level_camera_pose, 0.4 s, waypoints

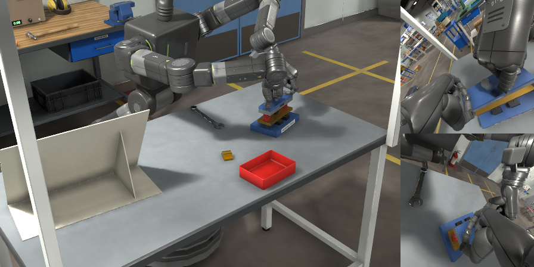R 210 810 1683, 0 100 1, 5 -1 100, 4, tips 19 34 106, 18 61 107, 7 45 63, -10 42 57, -22 42 51. L 285 810 1785, 0 100 1, -84 0 54, 4, tips 18 -34 106, 18 -60 107, 7 -44 63, -10 -42 56, -22 -41 51. Base. Camera 909, -2 47 88, 100 4 0
R552703671500600501505499600004t500500500i500500500m500500500r500500500l500500500 L571702696500600501416500554004t500500500i500500500m500500500r500500500l500500500 B500500500

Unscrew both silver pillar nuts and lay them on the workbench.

R553703671500600500454500589000t499510495i502490495m500500501r500502499l501499500 L571702696500600500400500505001t500493497i501507497r500500499l500499499
